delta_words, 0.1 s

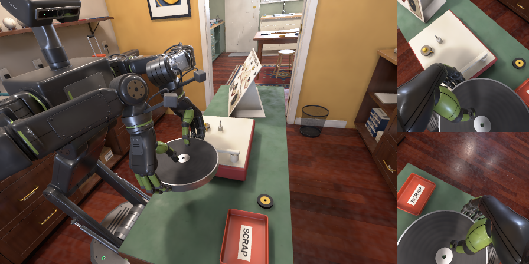R -105 355 365, 37 87 33, -28 44 -86, 61, tips 15 9 124, 21 85 125, 4 85 125, -13 85 122, -27 83 111. L -46 354 499, 1 87 -48, -45 -43 -78, 60, tips 15 -9 124, 21 -84 125, 4 -84 125, -12 -85 122, -27 -84 111. Base. Camera 1377, -5 55 84, 100 9 0

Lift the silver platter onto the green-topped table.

R left 18 near 30 tipaway 1 cw 1 tipright 1 close 15t500501500i500484499m500483497r500500500l499504499 L left 24 near 51 tipnear 2 cw 3 tipleft 1 close 15t500500500i500515499m500516497r500501500l500496499 B500500500
